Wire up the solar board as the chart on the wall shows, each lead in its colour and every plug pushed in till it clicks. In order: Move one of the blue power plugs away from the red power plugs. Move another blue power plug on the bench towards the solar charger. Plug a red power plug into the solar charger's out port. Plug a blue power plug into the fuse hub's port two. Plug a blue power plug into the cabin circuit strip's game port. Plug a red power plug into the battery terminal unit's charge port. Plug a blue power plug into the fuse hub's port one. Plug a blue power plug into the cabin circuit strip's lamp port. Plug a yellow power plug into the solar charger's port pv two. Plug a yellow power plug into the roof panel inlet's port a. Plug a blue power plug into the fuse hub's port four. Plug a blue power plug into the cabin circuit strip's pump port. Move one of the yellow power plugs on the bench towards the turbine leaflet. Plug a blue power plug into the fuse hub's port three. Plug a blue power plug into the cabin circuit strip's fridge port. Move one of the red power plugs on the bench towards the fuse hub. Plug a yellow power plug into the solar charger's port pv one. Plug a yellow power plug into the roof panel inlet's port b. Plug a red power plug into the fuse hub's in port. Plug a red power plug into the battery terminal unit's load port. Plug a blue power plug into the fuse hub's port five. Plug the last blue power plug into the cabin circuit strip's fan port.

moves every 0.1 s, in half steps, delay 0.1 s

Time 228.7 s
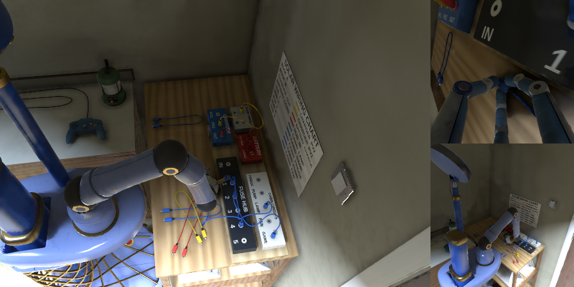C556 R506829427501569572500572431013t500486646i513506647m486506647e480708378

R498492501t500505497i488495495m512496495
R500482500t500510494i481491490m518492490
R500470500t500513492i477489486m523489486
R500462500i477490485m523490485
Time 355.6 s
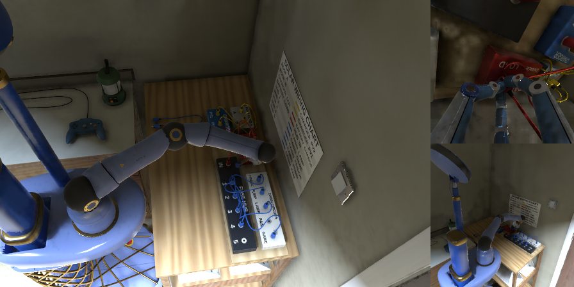C556 R554816452496585553496447585002t500498642i512504645m488504645e478744421

hold
hold
hold
hold
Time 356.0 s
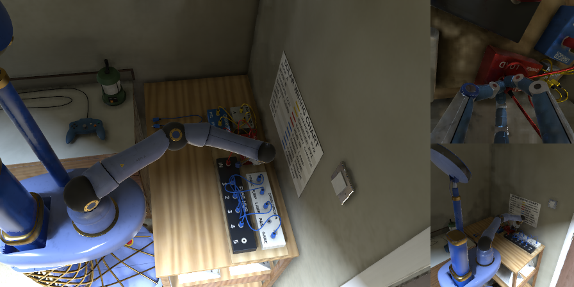C556 R554816452496585553496447585002t500498642i512504645m488504645e478744421

hold
R501500502500500500500t500508495i476490484m524490484
hold
hold
hold
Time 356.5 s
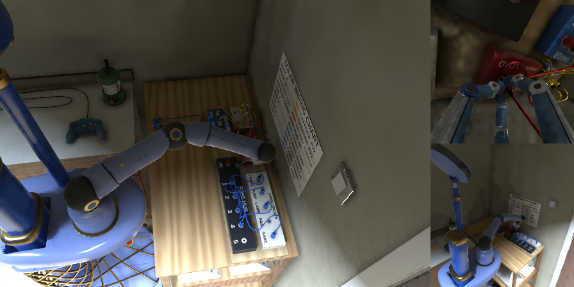C556 R554816452496585553496447585002t500498642i512504645m488504645e478744421

R500500500
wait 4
R500506500500498500500t500504498i487495493m513495493
R498508501497498500500t500499500i499500500m501500500
R496488501i501500500m499500500
R492462503496500501500t500498500i501500500m499500500
